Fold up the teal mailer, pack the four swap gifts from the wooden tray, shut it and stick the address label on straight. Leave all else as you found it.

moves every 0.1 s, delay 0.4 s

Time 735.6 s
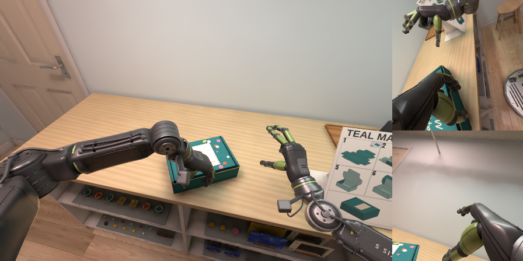C542 R555604347464540584515413548096t515488623i523605625m506606625r490540566l479539559e620598240 L497625326484599495407483468051t515486624i524420625m506420625r490460566l478461560e409580303 E500541

L480472512500495500500t500509500i500492500m500492500
L478473515499495500500t500507500i500493500m500493500
L476473518500494500500t500509500i500491500m500491500
L474474522500494501500t500508500i500492500m500492500
L472474525500495500500t500509499i500492500m500491500
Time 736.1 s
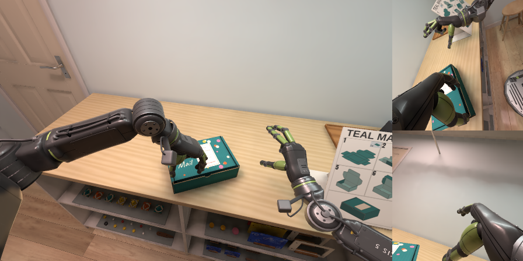C542 R555604347464540584515413548096t515488623i523605625m506606625r490540566l479539559e620598240 L489610329484599494409483463068t515494625i524412625m506411625r490460566l478461560e403572302 E500541

L470474528500495500500t500507498i499494499m500492500
L475479524500495500500
L488489512i500498499
Li500499500
L500499499
